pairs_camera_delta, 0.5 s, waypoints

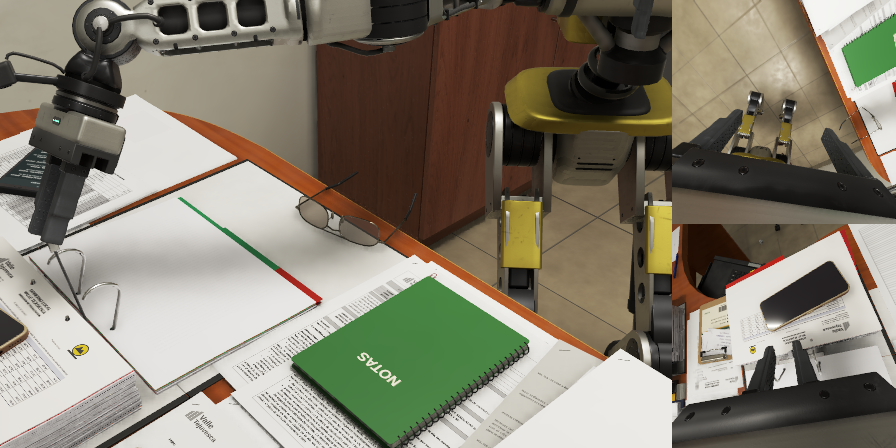R -293 4 785, -31 95 3, -65 -24 73, 24. L 372 -202 787, 0 82 57, -100 -4 5, 110. Camera 1337, 0 -82 -57

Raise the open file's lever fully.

R: position x=+4 y=+0 z=-5 rotation rx=+0.7 ry=-0.4 rz=+0.6 grip=-1
